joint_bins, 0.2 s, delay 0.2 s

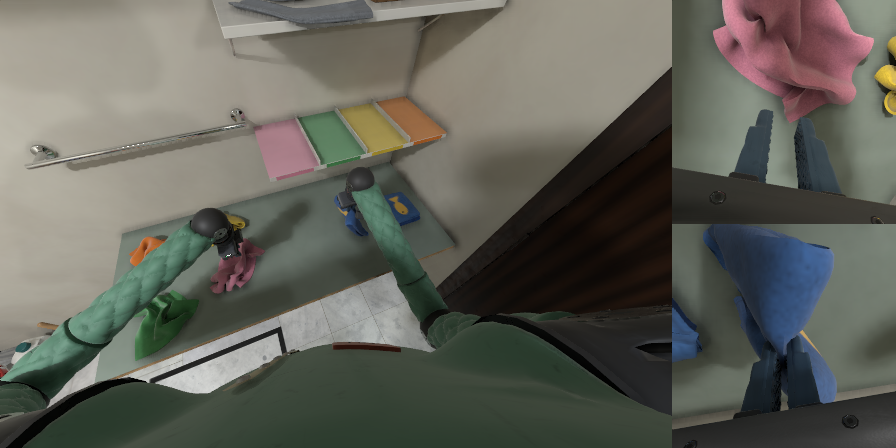R joints 11 11 -18 115 12 -104 10, 684 -148 913, 29 5 -96, -23 97 -1, 7. L joints 12 48 -35 128 38 -97 -28, 556 276 911, 17 4 -98, 96 22 18, 20. Torso joints 854. Base. Head -9 54. Camera 132 -7 1603, 57 -9 -82, -15 -99 0

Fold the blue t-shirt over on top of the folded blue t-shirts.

130 132 134 129 134 125 125 9 128 128 128 128 128 128 128 46 128 128 128 128 128 128
